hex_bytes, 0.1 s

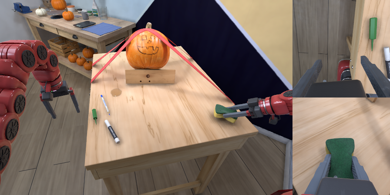R 378 539 509, -65 65 40, 53 0 85, 39. L -328 472 445, 0 100 0, 93 0 36, 80. Camera 1485, 0 66 75, 100 0 0

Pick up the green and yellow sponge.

8D27A88C37C27F482C8707FE7F48008008007FF000
